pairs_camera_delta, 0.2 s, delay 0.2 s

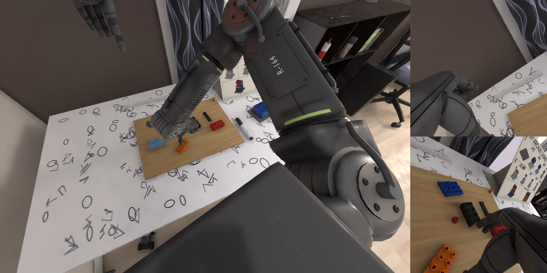R -74 -9 609, 0 57 82, 42 -74 52, 78, tips 13 -6 104, 20 84 105, 6 84 105, -8 34 56, -18 33 50. L -211 -233 359, 0 58 81, 55 68 -48, 81, tips 13 10 103, 18 -89 104, 3 -90 105, -11 -90 102, -24 -88 86. Base. Head -33 55. Camera 1280, 0 -58 -82

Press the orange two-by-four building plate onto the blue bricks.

R: position x=-26 y=+34 z=+21 rotation rx=-0.1 ry=+0.2 rz=+0.4 grip=+1 thumb thumb_x=+0 thumb_y=+1 thumb_z=+1 index index_x=+0 index_y=+0 index_z=+0 middle middle_x=+0 middle_y=+0 middle_z=+0 ring ring_x=+0 ring_y=+0 ring_z=+0 little little_x=+0 little_y=+0 little_z=-1 | L: position x=+0 y=+0 z=+0 | base forward=+0 left=+0 turn_left=+0.0
